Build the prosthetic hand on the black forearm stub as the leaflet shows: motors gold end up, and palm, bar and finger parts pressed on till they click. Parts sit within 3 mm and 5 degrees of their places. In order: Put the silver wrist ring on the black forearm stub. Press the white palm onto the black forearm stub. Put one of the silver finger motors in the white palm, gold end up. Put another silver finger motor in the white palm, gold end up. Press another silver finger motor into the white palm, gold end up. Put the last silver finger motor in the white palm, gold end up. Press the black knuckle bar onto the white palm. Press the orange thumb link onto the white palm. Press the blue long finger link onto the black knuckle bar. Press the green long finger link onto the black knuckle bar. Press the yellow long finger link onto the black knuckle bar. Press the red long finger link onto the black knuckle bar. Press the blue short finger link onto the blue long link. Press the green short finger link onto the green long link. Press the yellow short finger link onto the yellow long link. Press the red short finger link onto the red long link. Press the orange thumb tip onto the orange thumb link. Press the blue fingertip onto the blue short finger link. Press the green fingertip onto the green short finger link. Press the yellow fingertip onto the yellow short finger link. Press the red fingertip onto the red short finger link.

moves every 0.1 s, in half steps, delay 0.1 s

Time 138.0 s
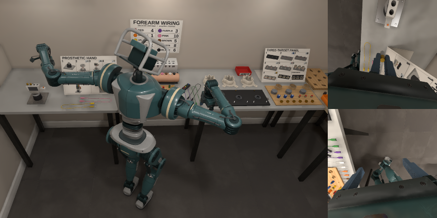C545 R584780534500600501530500405110e603730461 L314777601500600500493500600013e354729537

B479536500
B479535500
B479534501
B481532501
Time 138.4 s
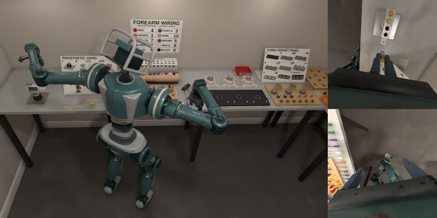C545 R566780533500600501530500405110e586730461 L297777600500600500493500600013e337729536

B483529500
B485525500
B488519500
B492513500
